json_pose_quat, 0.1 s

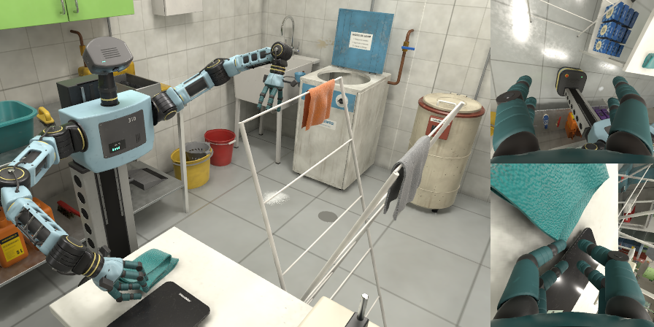R 624 -346 904, 39 59 -71, 40 58 71, 15, tips 19 -16 131, 19 16 131, -19 15 131, -19 -14 131. L 468 449 1155, 3 -33 -94, 22 -92 33, 112, tips 19 66 131, 19 -66 131, -19 -66 131, -19 66 131. Camera 1311 -775 1701, -54 69 -48, 78 63 2
{"right": {"position": [0.624, -0.346, 0.904], "rotation": [0.110, 0.270, 0.883, 0.368], "gripper": 0.015, "thumb": [0.019, -0.016, 0.131], "index": [0.019, 0.016, 0.131], "middle": [-0.019, 0.015, 0.131], "ring": [-0.019, -0.014, 0.131]}, "left": {"position": [0.468, 0.449, 1.155], "rotation": [0.169, 0.979, 0.112, -0.005], "gripper": 0.112, "thumb": [0.019, 0.066, 0.131], "index": [0.019, -0.066, 0.131], "middle": [-0.019, -0.066, 0.131], "ring": [-0.019, 0.066, 0.131]}}

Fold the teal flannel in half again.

{"right": {"position": [0.623, -0.352, 0.906], "gripper": 0.016, "thumb": [0.019, -0.018, 0.131], "index": [0.019, 0.018, 0.131], "middle": [-0.019, 0.018, 0.131], "ring": [-0.019, -0.018, 0.131]}}
